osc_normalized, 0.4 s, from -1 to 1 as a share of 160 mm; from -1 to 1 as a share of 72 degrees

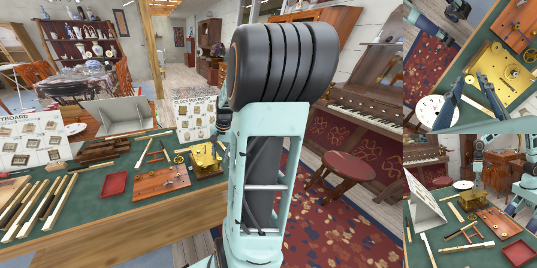R 416 -160 120, 1 -1 -100, 64 77 0, 39. Base. Camera 2 103 603, 76 -30 -58, -37 -93 0

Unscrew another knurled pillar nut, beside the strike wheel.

[0.006, -0.002, 0.000, 0.000, 0.000, 0.000, 0.99, 0.000, 0.000, 0.000]
